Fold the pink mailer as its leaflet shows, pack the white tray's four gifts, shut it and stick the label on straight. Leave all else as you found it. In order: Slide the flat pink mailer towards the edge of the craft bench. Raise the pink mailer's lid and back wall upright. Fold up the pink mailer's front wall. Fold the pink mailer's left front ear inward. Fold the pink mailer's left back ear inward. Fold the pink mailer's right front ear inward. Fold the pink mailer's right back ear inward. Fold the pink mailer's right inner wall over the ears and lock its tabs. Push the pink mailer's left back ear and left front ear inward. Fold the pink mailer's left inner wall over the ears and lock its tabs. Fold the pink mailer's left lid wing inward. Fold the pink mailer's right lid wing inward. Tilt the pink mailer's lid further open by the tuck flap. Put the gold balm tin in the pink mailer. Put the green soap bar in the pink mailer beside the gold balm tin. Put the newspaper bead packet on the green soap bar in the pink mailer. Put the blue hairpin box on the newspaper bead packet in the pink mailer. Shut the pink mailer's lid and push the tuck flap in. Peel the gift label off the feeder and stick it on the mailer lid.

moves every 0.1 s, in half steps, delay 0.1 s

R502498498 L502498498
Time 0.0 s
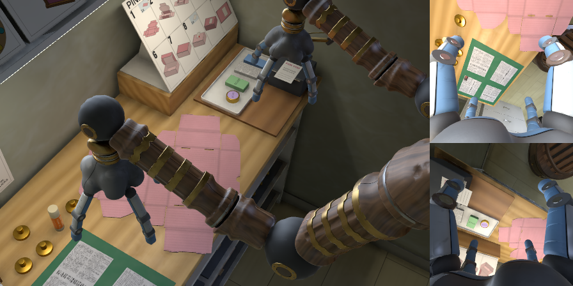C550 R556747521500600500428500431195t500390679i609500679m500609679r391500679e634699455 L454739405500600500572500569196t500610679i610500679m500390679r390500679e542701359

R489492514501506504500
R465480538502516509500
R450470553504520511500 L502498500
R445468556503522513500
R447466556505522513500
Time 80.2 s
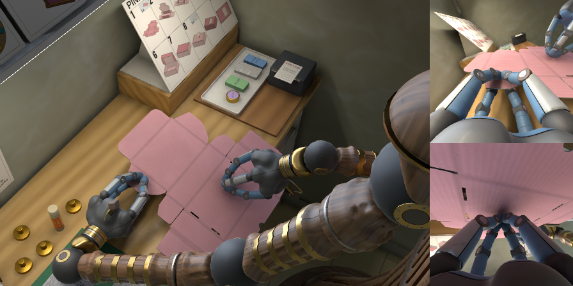C550 R519785454425564517440446442000t500493679i510502681m499510681r489500679e675740438 L459774446549501587579458456003t500511678i511500678m499489678r489499678e518733366

R497508503 L506498499508500512500
R499508504t500523485i466498475m501466475r531500478 L506500499508500512500
R500508502t500524484i464498473m501464473r533499476 L504500499506500511500
R500510502t500525483i463498472m501463472r534499475 L504500499506500511500
R499510504 L507500497508500512500t499478486m503532477
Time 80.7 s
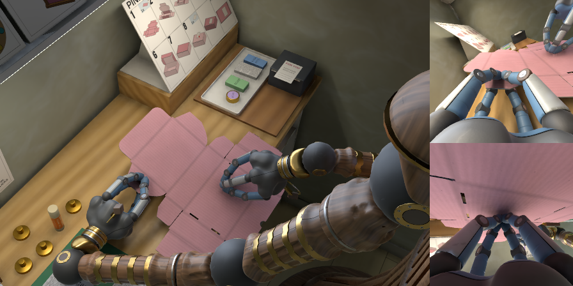C550 R518787455425564517440445442000t500493679i510502681m499510681r489501679e674740438 L459775446548501587583469454003t500511678i511500678m499489678r489499678e518733366

R499512504 L509500498508500512500
R497512503 L509500498506500511500t499479486i472497480r532504477
R497512503 L511498498506500511500t499479486
R500512502 L511494498506502511500t499479486
L511492498506502509500t499479486r531504477
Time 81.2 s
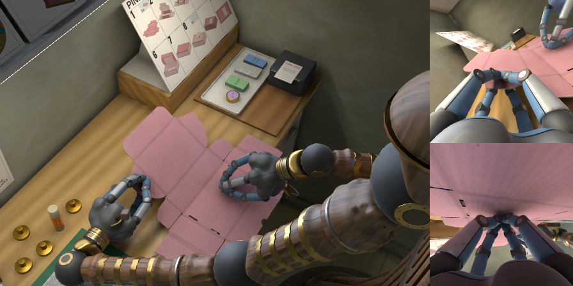C550 R517789455425564517440445442000t500493679i509502680m499510681r489501679e674741438 L460775445548500588586482453003t500511678i511500678m499489678r489499678e520734366

Ri463498472 L508494500t499479486
Lt499479486
R500506502 Lt499479486
Lt499479486r531505477
Lt499479486
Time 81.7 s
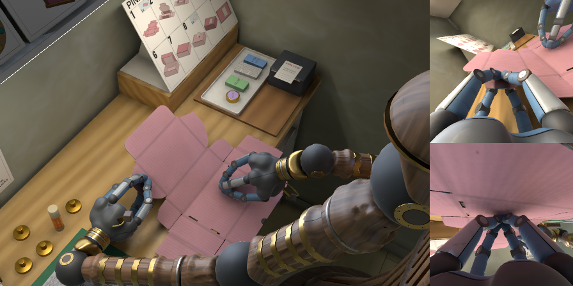C550 R517790455425564517440445442000t500493679i509502680m499510681r489501679e674741438 L461774445549500587586486452003t500511678i511500678m500489678r489499678e521735365

L506496501500500500500t499484489i478497485m502525483r525504483
R502506500 L513486495506500511500t500494497i492499496m501509495r509501495
R502508500 L521476490514500521500t500501500i501500500m500499500r499500500
L525470487517500526500t500501500i501500500m500499500r499500500
L525470487517500526500t500502499i502500499m500499499r499501499
L527472487517502526500t500502499i502500499m501499499r499501499
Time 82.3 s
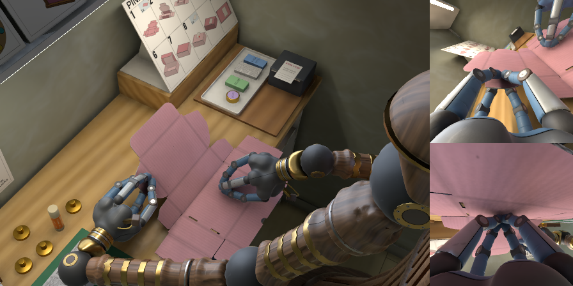C550 R517790455425564517440445442000t500493679i509502680m499510681r489501679e674741438 L464770443548500588588502452007t500513679i513500678m499486679r486498679e527738364

L530472486517502526500t500505500i505500500m501495499r495501499
L530476484517500526500t500505501i505500501m502494500r494502500
L528478483519500526500t500504501m502494500r494503501
L530480482519502526500t500502500i503500501m502496500r495503501
L532484482517502526500r497503501
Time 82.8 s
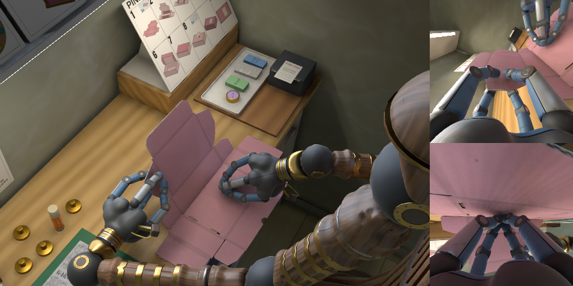C550 R517790455425564517440445442000t500493679i509502680m499510681r489501679e674741438 L471764439549499587583532454019t500518679i518500678m499480678r480498678e537742361

L532486482517500526500t500501500m502499500
L532488482517500526500m503500501r500503500
L533490480517502526500
L533492480517502526500m502501501r501502500
L535496481517500526500m502502500
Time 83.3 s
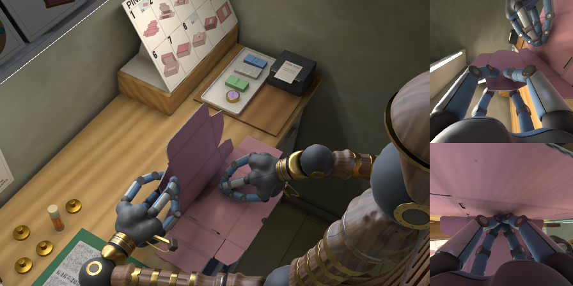C550 R517790455425564517440445442000t500493679i509502680m499510681r489501679e674741438 L479760433549498587571559461023t500520679i520500679m500478679r477501679e546745357

L534496483517500526500r502501500
L536500483517502526500m501502499
L537502481517502526500m501502499r502501500
L535506479517502526500m500502499
L533508480515502526500r502500499
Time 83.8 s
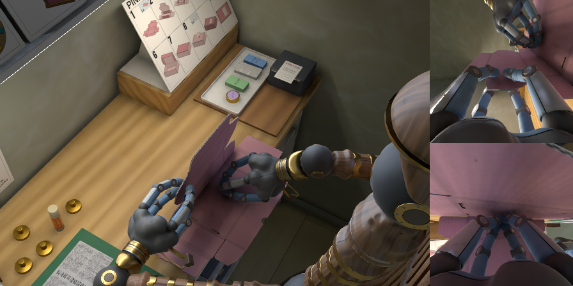C550 R517790455425564517440445442000t500493679i509502680m499510681r489501679e674741438 L489760428550497586553580472021t500520679i520500679m501479679r479501679e555747354

L521506488511500517500m500502499r502500499
L509502496505500507500m499503499
L504500499
Lr501500499
hold
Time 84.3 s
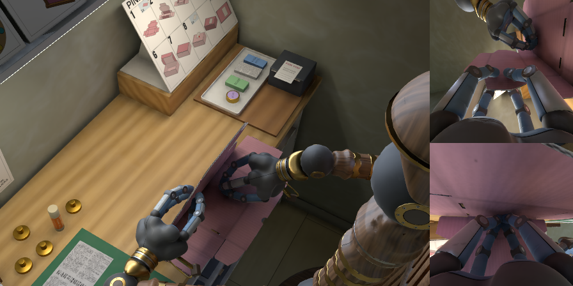C550 R517790455425564517440445442000t500493679i509502680m499510681r489501679e674741438 L493762425551497586541589479020t500520679i520500679m500480679r480500679e559747353

hold
L500498500t500506500i506500500m500495500r495500500
L498496502498500498500t500511500i511500500m500488500r487500500
L497496505497500495500t500516500i516500500m500480499r480500499
L494496507495500493500t500517500i518500500m501475499r481500500
L492496509494500491500t500517500i519500500m501472498r482500501
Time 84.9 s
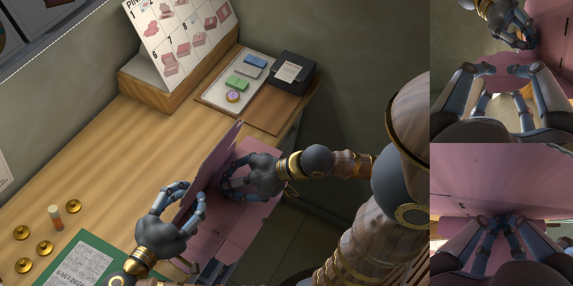C550 R517790455425564517440445442000t500493679i509502680m499510681r489501679e674741438 L492761426551497586544587477048t500533679i532500679m499466678r466500678e558747353

L490496508494500489500t500517500i519500500m501471497r483500501
L488494508494500489500t500513500i514500500m502476497
L488494508492500490500m502485499
L488496508492500490500m501500502r497500500
L488498508494500489500m499511503
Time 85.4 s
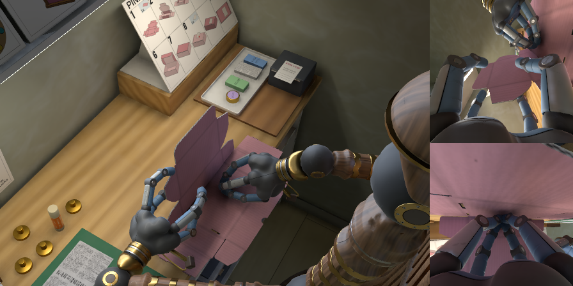C550 R517790455425564517440445442000t500493679i509502680m499510681r489501679e674741438 L489760428551497586553580472104t500554679i554500679m501431675r445499679e555747354

L490498508494500491500m499513503r500501500
L492498507495500493500m499510502
L497498503497500495500r501502500
hold
Lm500501500
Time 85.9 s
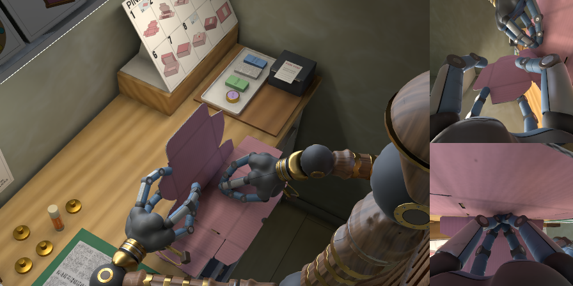C550 R517790455425564517440445442000t500493679i509502680m499510681r489501679e674741438 L486760430551497586558575469091t500555679i554500679m500445679r444499679e552746355

hold
Lr502502500
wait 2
L502492500
L500484502r502502499
L493482505
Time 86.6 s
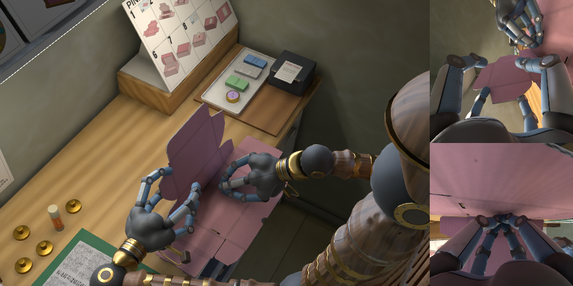C550 R517790455425564517440445442000t500493679i509502680m499510681r489501679e674741438 L486759430551497586558575469090t500555679i554500679m500445679r445501679e552746355

L486484509r502500499
L481490514
L476494515r501499500
L476498515
L479500514r501499500
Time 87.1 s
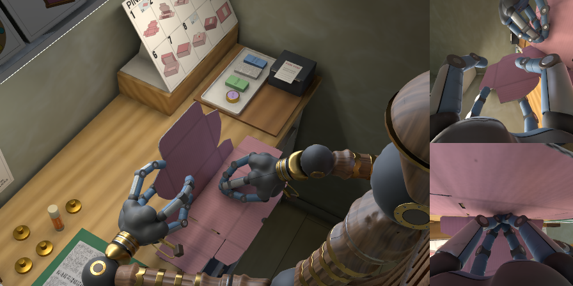C550 R517790455425564517440445442000t500493679i509502680m499510681r489501679e674741438 L481756433551497586558575468090t500555679i554500679m500445679r446501678e547745357

L488500510r501499500
L497500503r501499500
hold
hold
L491502506r500499500
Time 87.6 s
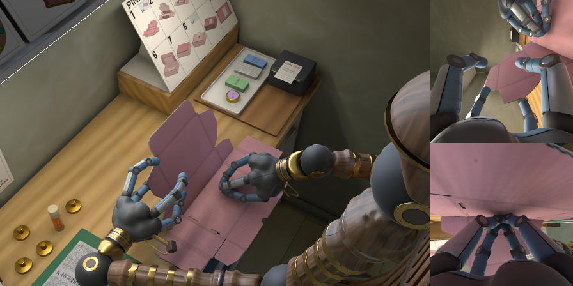C550 R517790455425564517440445442000t500493679i509502680m499510681r489501679e674741438 L478757435551497586558575468090t500555679i554500679m500445679r446500679e544744358

L479506514
L474508517
L474508517
L474508517
L476508515
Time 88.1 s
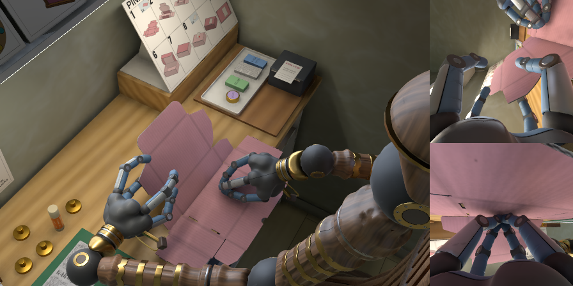C550 R517790455425564517440445442000t500493679i509502680m499510681r489501679e674741438 L472759439551496586558575469090t500555679i554500679m500445679r446500679e537742361

L488504510
L497500503r500501500
hold
hold
L493504505493498492500
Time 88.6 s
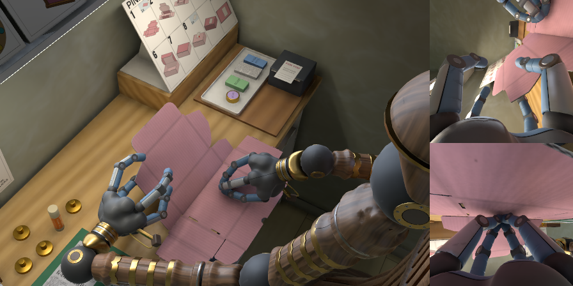C550 R517790455425564517440445442000t500493679i509502680m499510681r489501679e674741438 L469760440551497586558575469090t500555679i554500679m500445679r446500679e533740362

L483510511489498483500
L479514514488500479500
L478518516486500479500
L479522514484500478500
L481520512486500479500
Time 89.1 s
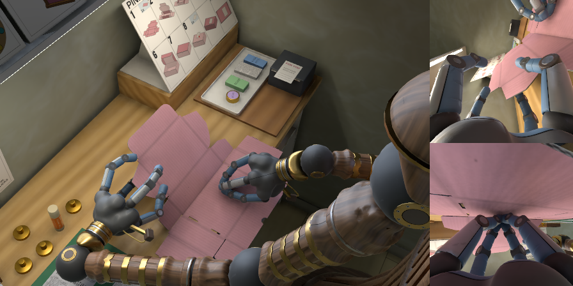C550 R517790455425564517440445442000t500493679i509502680m499510681r489501679e674741438 L464764443550497587570560462090t500555679i554500679m500445679r446500679e528738364

L488512508492500488500
hold
hold
hold
R511486517500496498500
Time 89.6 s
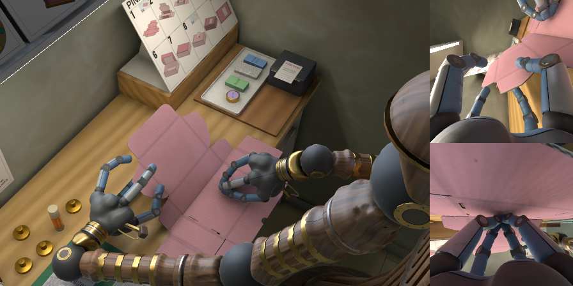C550 R517790455425564517440445442000t500493679i509502680m499510681r489501679e674741438 L461767445550497587574553459090t500555679i554500679m500445679r446500679e523736365

R520472533501490494500
R527472549500484492500
R532484560500480492500
R535490569500478490500e506500530
R536492573500478490500e498504528
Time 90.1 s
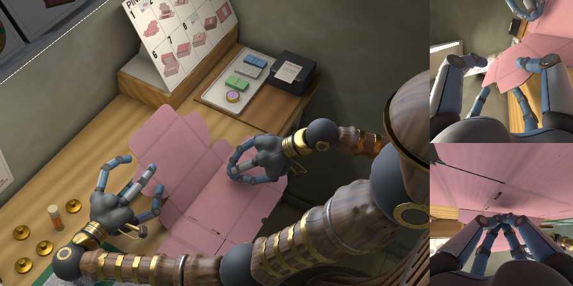C550 R524785467428569507445449434000t500493679i510502681m499510681r489501679e677740444 L461767445550498587574553459090t500555679i554500679m500445679r446500679e523736365

R535494569500478490500
R534496562500478490500
R534500562500478490500
R533504564500478490500
R531504566500480490500
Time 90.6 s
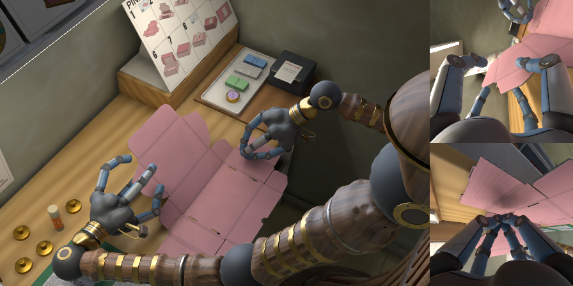C550 R533785485435576492456454423000t500493679i510502681m499510681r489501679e676741451 L461766445550498587574553459090t500555679i554500679m500445679r446500679e523736365

R530508562500482490500
R519514537501488494500
R508518512
R502518500
R502512498
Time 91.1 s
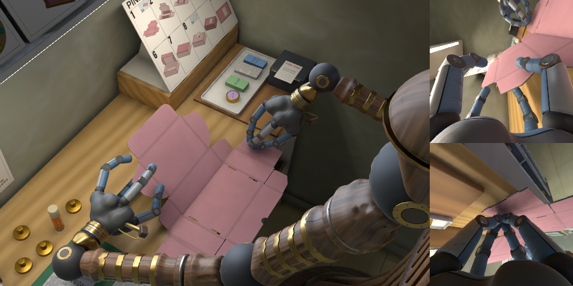C550 R538789495440579485462456418000t500493679i510502681m499510681r489501679e671743455 L461767445550498587574553459090t500555679i554500679m500445679r446500679e523736365

R502506498
hold
hold
R500504498 L514480493
L526464483
R502504498 L538462477499500504500
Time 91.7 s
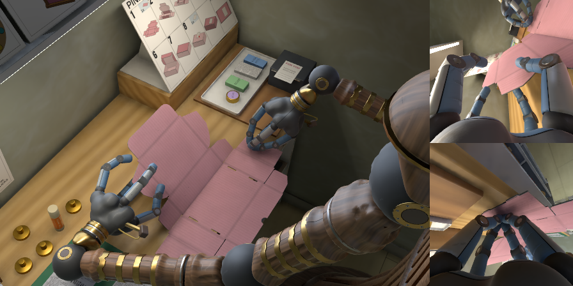C550 R538790495440579486462456418000t500493679i509502680m499510681r489501679e671743455 L462765444550498587574553459090t500555679i554500679m500445679r446500679e525737365

L542464474499502504500
L544470475502502502500
L547476473502502502500
L547482473501504504500
L546486475501504504500t500497500i498500500m500503500r499500500
